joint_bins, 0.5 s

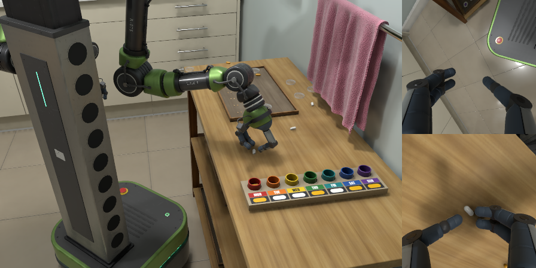R joints 74 -18 122 -15 -67 -157, 147 -539 771, 0 0 -100, 9 100 0, 20, tips 0 -19 129, 12 18 131, -12 18 131. L joints 8 -43 123 0 -99 0, 188 236 687, 34 5 -94, -93 -14 -34, 49, tips 0 34 146, 12 -33 147, -12 -33 147. Torso joints 577. Base. Camera -734 -982 1482, 67 49 -55, 58 -81 -3

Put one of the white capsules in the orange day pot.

128 129 124 128 130 129 37 128 129 128 128 126 128 128 126 128 128 128 128 128 128 128 100 128 128 128 128 128 128 128 128 128 128 128 128 128
